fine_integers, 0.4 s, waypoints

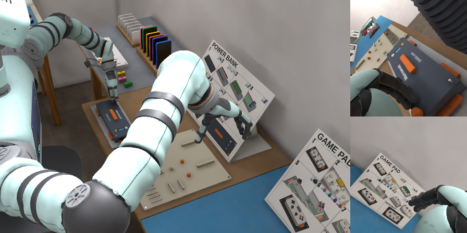R 478 -221 489, 0 0 -100, 100 0 0, 81, tips 13 -10 103, 18 89 104, 3 89 105. L 313 572 40, 0 0 -100, -21 98 0, 25, tips 12 -20 105, 20 -59 105, 6 -58 105. Base. Camera 217 -818 1064, 20 75 -63, 97 -24 2
47781,-22142,48887,22212,22212,27,8060,1262,-1027,10333,1783,8898,10428,339,8948,10526,31264,57188,4029,-3269,31212,19,2547,1250,-2039,10485,2006,-5863,10543,560,-5829,10517,0,0,0

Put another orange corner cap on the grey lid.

47796,-22145,48882,22212,22212,39,8060,1259,-1023,10334,1784,8896,10429,337,8946,10527,31704,56285,5087,-3270,31211,22,2542,1257,-2052,10486,1986,-5817,10505,565,-5838,10514,-8,2,-1
